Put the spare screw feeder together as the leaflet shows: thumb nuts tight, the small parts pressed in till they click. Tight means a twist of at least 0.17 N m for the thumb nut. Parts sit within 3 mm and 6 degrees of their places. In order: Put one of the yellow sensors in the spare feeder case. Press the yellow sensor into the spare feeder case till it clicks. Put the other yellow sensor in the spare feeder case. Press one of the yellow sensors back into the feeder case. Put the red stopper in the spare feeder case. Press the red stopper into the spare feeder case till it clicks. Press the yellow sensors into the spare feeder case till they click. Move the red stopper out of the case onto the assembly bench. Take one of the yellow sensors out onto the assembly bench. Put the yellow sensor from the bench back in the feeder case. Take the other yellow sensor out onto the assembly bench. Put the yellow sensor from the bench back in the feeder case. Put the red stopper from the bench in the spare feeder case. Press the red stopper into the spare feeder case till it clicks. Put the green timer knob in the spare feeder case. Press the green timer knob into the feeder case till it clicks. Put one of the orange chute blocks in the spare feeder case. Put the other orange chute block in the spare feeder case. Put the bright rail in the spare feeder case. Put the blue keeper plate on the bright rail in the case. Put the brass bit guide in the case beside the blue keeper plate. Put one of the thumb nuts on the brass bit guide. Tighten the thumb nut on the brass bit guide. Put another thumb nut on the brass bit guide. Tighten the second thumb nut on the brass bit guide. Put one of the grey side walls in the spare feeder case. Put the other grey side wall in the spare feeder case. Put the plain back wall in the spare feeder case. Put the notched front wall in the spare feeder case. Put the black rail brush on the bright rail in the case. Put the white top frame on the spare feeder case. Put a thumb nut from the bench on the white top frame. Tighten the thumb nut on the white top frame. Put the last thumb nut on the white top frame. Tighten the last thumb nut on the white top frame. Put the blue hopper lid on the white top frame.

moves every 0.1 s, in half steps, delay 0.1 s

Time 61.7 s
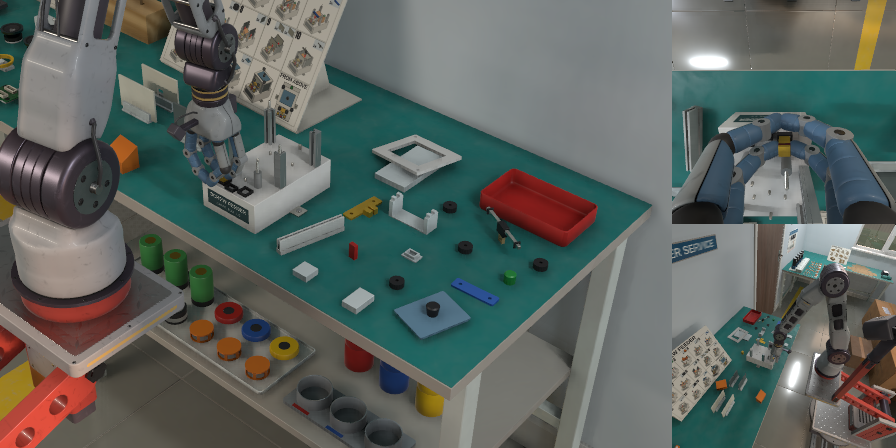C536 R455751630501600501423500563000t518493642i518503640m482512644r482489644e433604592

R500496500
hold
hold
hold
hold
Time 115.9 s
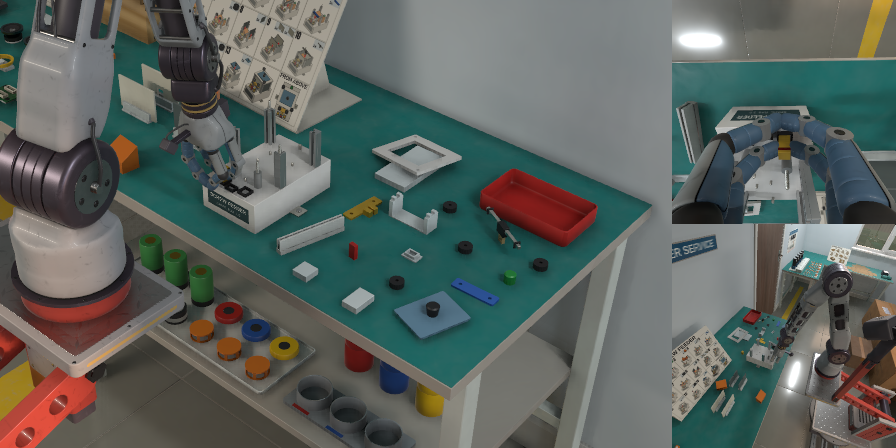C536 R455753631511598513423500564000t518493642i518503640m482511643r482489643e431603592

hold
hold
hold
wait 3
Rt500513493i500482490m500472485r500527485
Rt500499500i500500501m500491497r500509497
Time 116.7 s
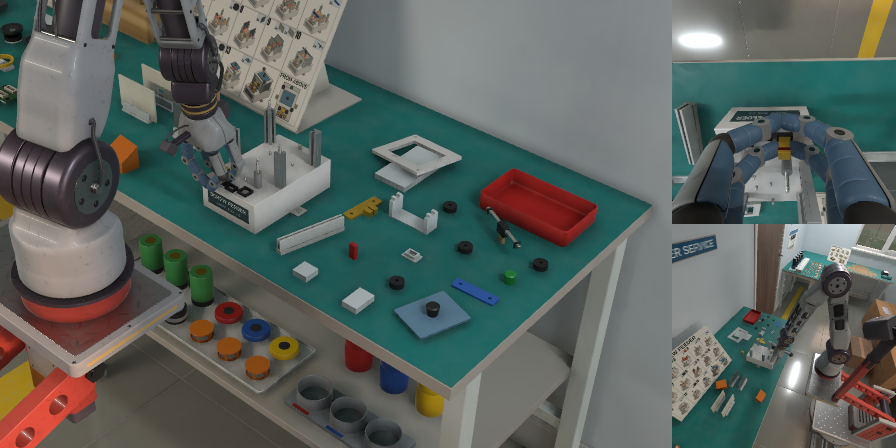C536 R455753631511598513423500564000t518493642i518503640m482511643r482489643e431603592

Rt500488504i500515506m500506503r500493503
Rt500487504i500517505m500509503r500490503
R500502500i500515504m500510503r500489503
Rr500494502
Ri500503501m500502500r500495502
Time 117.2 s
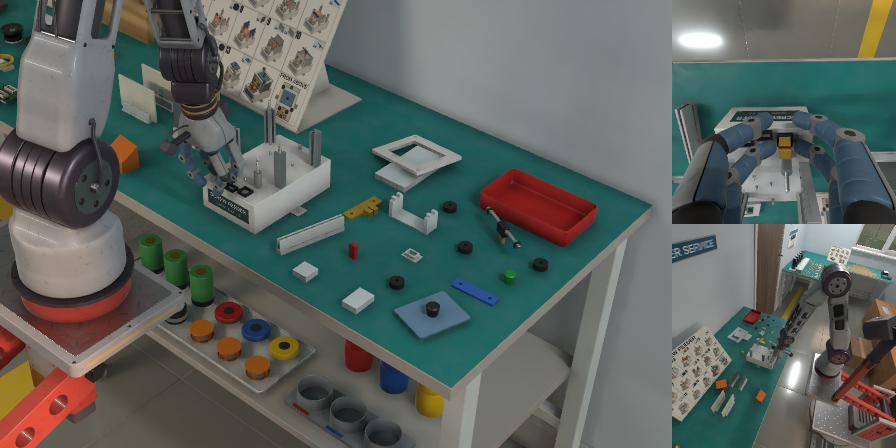C536 R455753631511598513423500564024t518480646i518519646m482521647r482483645e431603592

Rr500494502
hold
Rm500499500r500493502
hold
Rr500492502
Rr500491502
Rr500491503
R500502500497500500500r500490503
R501500499495500503500
R503498500492502506500r500489503
R503498500492502509500
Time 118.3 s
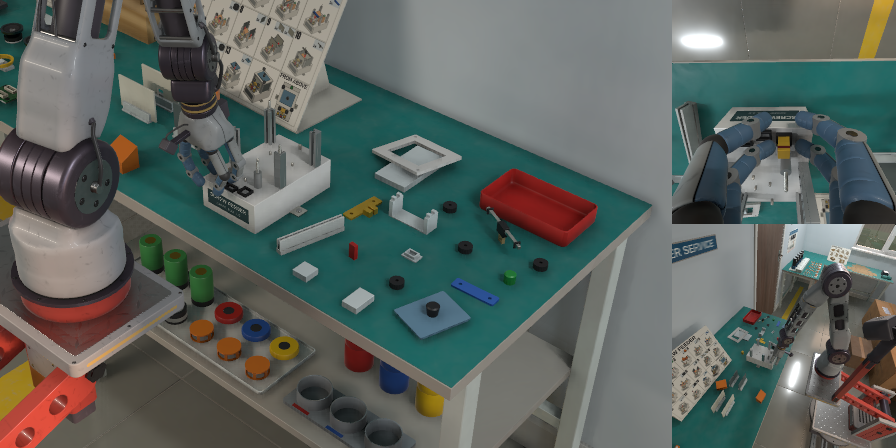C536 R455753631510599511423501564025t518479646i518520647m482520647r482479647e431603592

R500498503489502509500
R499496501488502511500r500495501
R499498501488502511500r500497501
R500498500491502510500r500502500
R501498501r500506499
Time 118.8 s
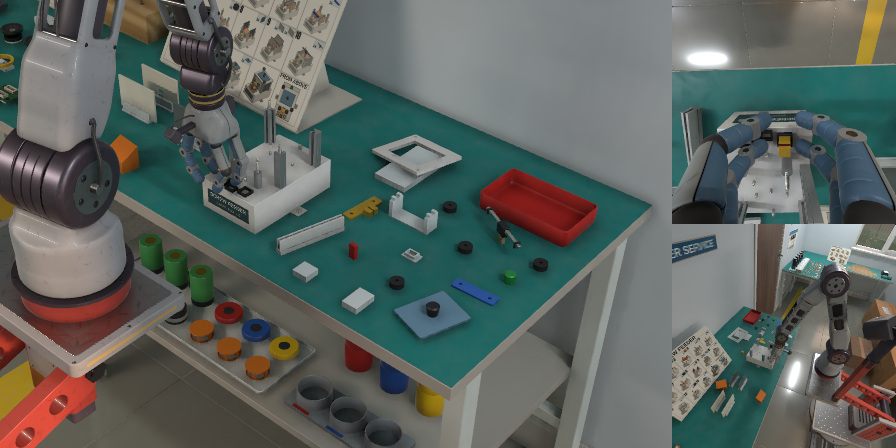C536 R455752631502600502425500566025t518479646i518520647m482520647r482472648e433604593

R501498501497500503500r500507498
hold
hold
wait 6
Rt500503500i500497500m500497500r500503500
R499500499t500505499i500493498m500493498r500507498
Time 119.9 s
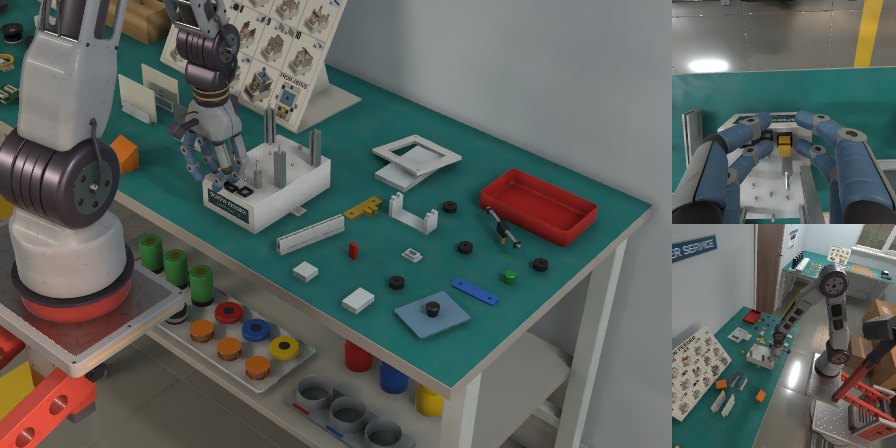C536 R455751631500600500425500566024t518480646i518520647m482520647r482480647e433604593

Rt500501500i500499500m500499500r500501500
Rt500501500i500498500m500498500r500502500
R499500501t500509497i500487496m500487496r500512496
Rt500501500i500499500m500499500r500501500
Rt500503501i500498501m500498501r500502501
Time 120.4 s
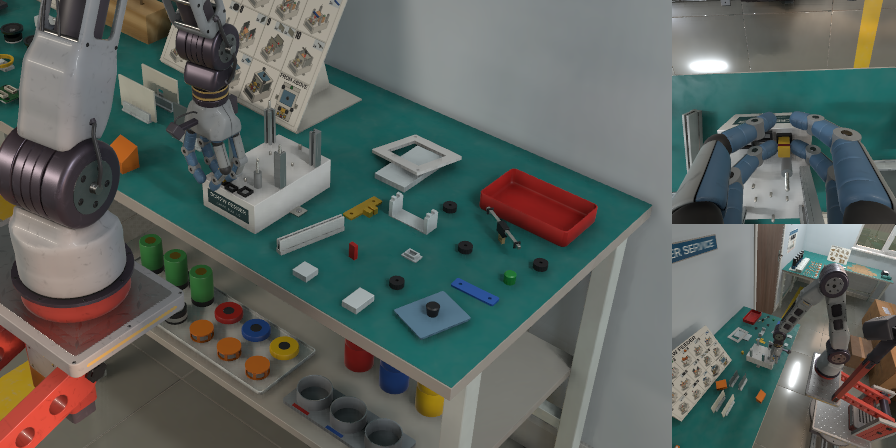C536 R455751631500600500425500566007t518488645i518510644m482513645r482486645e433604593

Rt500501502i500500502m500503501r500497501
Rr500498501
Rt500504498i500494497m500493497r500507497
Rt500515493i500478489m500475489r500525489
Rt500500501i500501501m500501501r500499501
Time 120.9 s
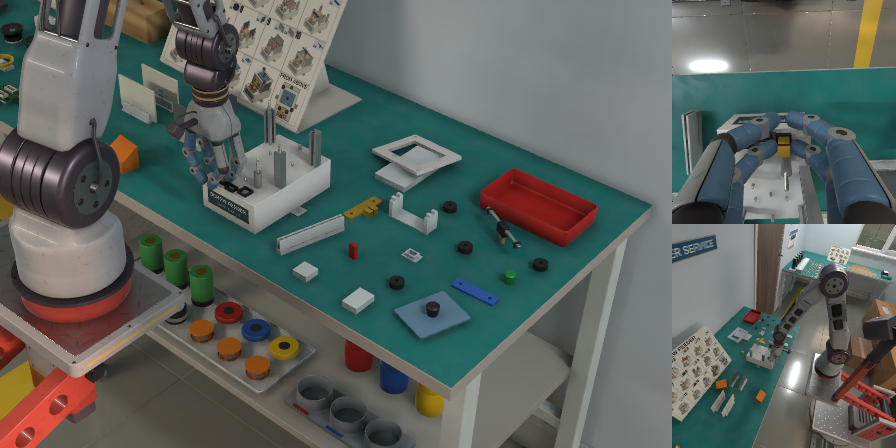C536 R455751631500600500425500566000t518492644i518505643m482512645r482487645e433604593

Rt500502500i500497500m500493498r500507498
Rt500512494i500483491m500478489r500522489
Rt500521487i500472481m500468480r500533480
Rt500517490i500477485m500472484r500528484
Rt500514492i500480488m500475486r500526486
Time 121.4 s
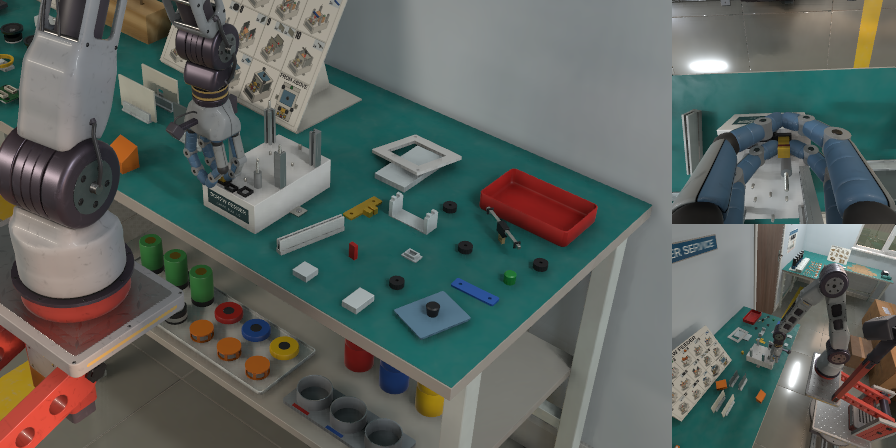C536 R455751631500600500425500566000t518494644i518504643m482511645r482488645e433604593

Rm500475487
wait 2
R500502500
R501504499
R501506499
R500506500
R500508500
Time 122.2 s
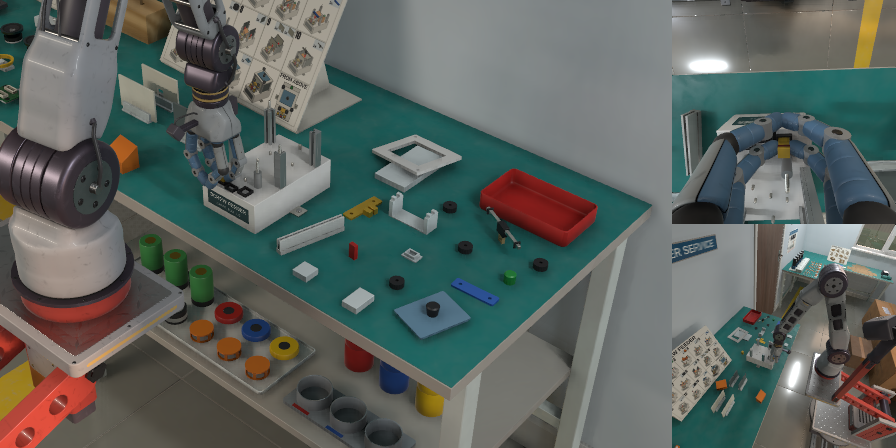C536 R455752631500600501425500566000t518493644i518504643m482511645r482488645e434605594

R500510500t500515492m500474486
R500510500
R500510500499500501500
Rt500515491i500479487r500527486
Rm500474486
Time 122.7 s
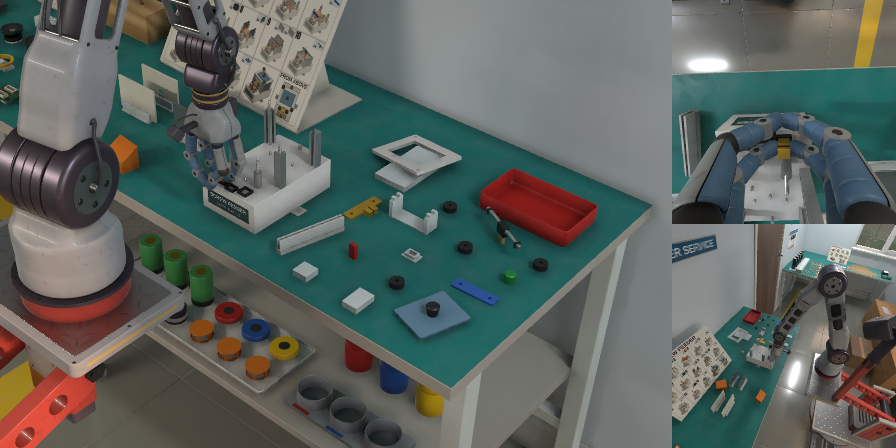C536 R455752631500600501425500566000t518494644i518503643m482511645r482488644e434605594

Rt500516491i500478487m500473486
Ri500478486m500472485r500528485
Rt500517490i500477485m500471484r500529484
hold
R500506500
R500502500
R500500500
Rt500515491i500480487m500474486r500526486
Rt500504497i500494496m500487494r500514494
Rt500491501i500510502m500503500r500498500
Rt500486503i500517504m500509502r500492502
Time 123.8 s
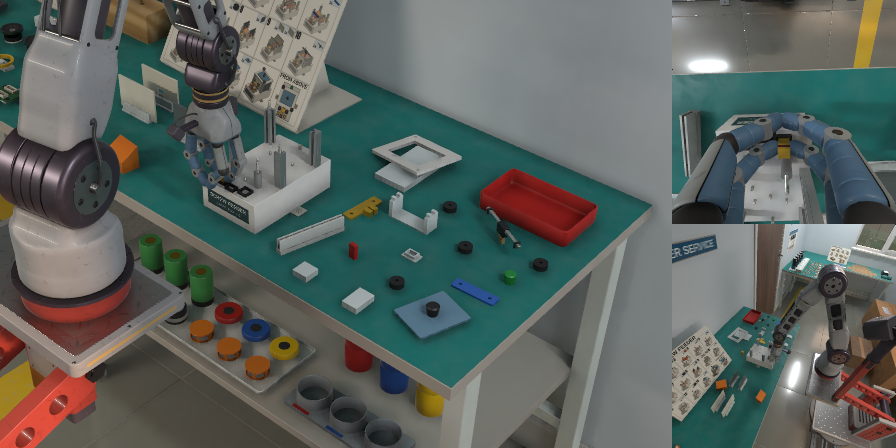C536 R455752631500600500425500566000t518493644i518504643m482512645r482487645e434605594

Rm500510502r500491502
R500500500t500493501i500510502r500492502
Rt500498500m500503500r500495501
hold
R501500499m500499500r500496501
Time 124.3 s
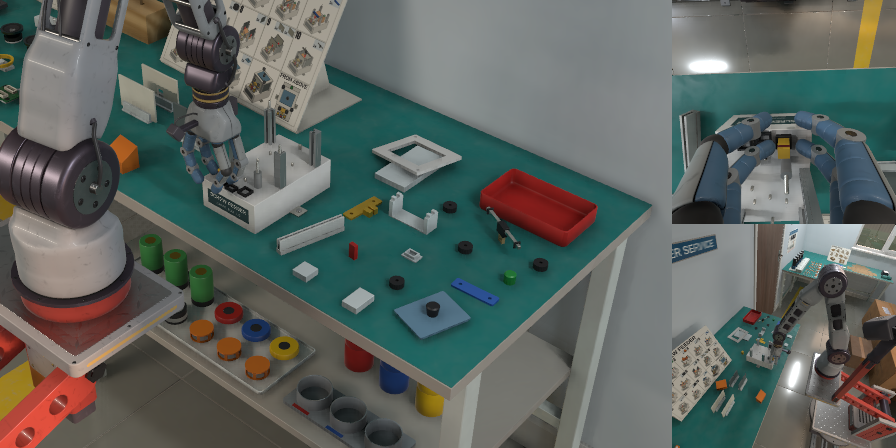C536 R455752631500600500425500566025t518479647i518520647m482521646r482481646e434605594

R501496499r500496501
R501494499r500497501
Rr500499500
Rr500502500
hold
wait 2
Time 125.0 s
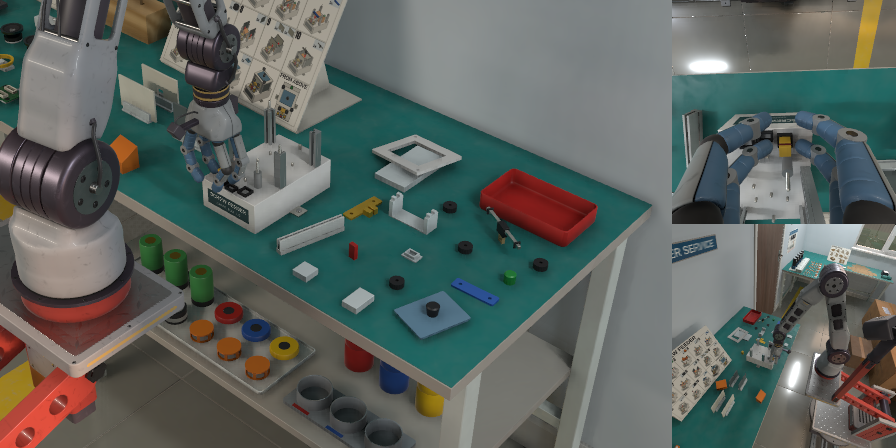C536 R455751630500600500425500566025t518479647i518521647m482521647r482480647e433604593

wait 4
R500500503t500503500i500497500m500497500r500503500
R500502503t500501500i500498500m500498500
Rt500501500i500499500m500499500r500502500
Rt500503500i500497500m500497500r500504500
Rt500505500i500495500m500495500r500506500
Rt500505500
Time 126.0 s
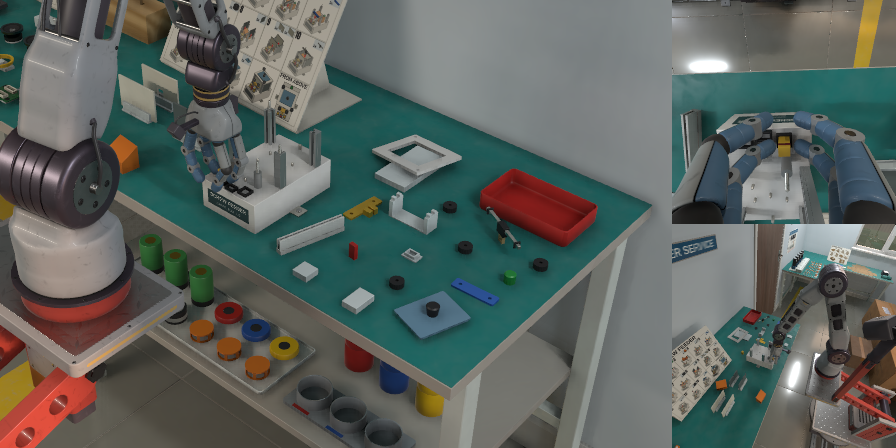C536 R455752631500600500425500566019t518482647i518518647m482518647r482483647e434605594

Rt500505500i500495500m500495500r500506500
Rt500505500i500495500m500495500r500501499
Rt500500499i500499499m500499499r500503498
Rm500499499
Rt500498500r500503499
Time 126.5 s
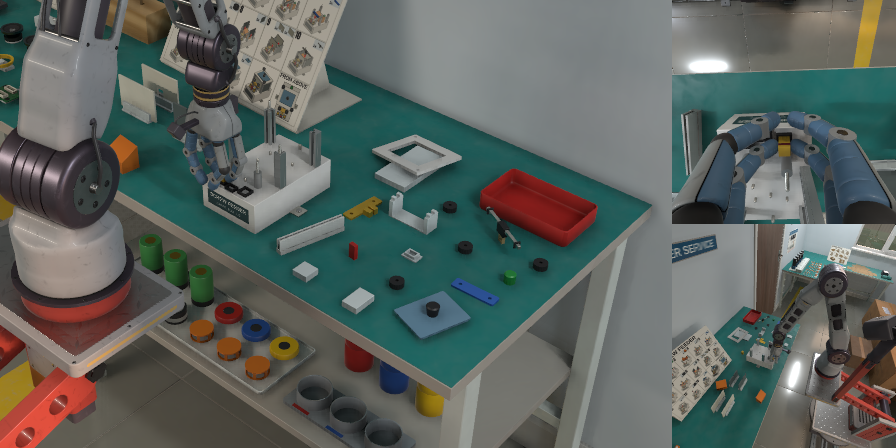C536 R455752631500600500425500566008t518488646i518512646m482514647r482486647e434605594

Ri500501500
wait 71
R500498500
hold
R500496500
R500496500
R499494501
hold
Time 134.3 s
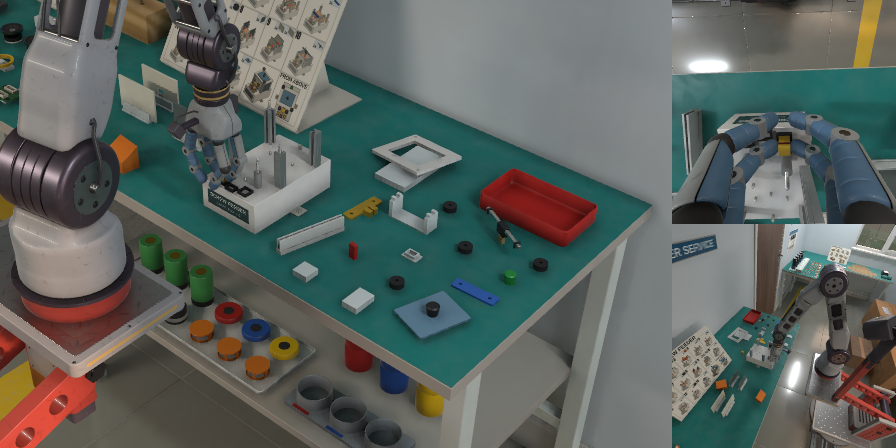C536 R455751631500600500425500566010t518487646i518513646m482514647r482486647e433604593

R500496500
hold
hold
hold
hold
